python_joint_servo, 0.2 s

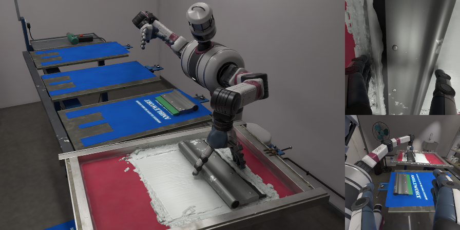R joints 170 63 73 128 -10 -34 38, 452 -39 237, 3 96 -27, 99 0 12, 126, tips 0 -75 145, 23 74 147, 0 74 147, -23 74 147. L joints 159 63 47 39 -73 -99 148, 580 712 25, 4 -1 -100, 100 -5 4, 126, tips 0 82 141, 23 -81 143, 0 -80 144, -23 -80 144. Torso joints 66. Camera 1132 1494 695, -40 -80 -45, -89 45 -1
right.servo_j([2.958, 1.093, 1.274, 2.227, -0.177, -0.597, 0.667])
right.gripper.move(0.126)
right.move_thumb(0.000, -0.075, 0.145)
right.move_index(0.023, 0.074, 0.147)
right.move_middle(0.000, 0.074, 0.147)
right.move_ring(-0.023, 0.074, 0.147)
left.servo_j([2.779, 1.097, 0.818, 0.679, -1.281, -1.723, 2.586])
left.gripper.move(0.126)
left.move_thumb(0.000, 0.082, 0.141)
left.move_index(0.023, -0.081, 0.143)
left.move_middle(0.000, -0.080, 0.144)
left.move_ring(-0.023, -0.080, 0.144)
torso.move(0.066)

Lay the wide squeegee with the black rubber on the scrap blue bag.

right.servo_j([2.958, 1.093, 1.273, 2.226, -0.177, -0.597, 0.666])
left.servo_j([2.778, 1.096, 0.818, 0.680, -1.281, -1.722, 2.586])
left.move_thumb(0.000, 0.075, 0.144)
left.move_index(0.023, -0.075, 0.146)
left.move_middle(0.000, -0.074, 0.146)
left.move_ring(-0.023, -0.074, 0.146)
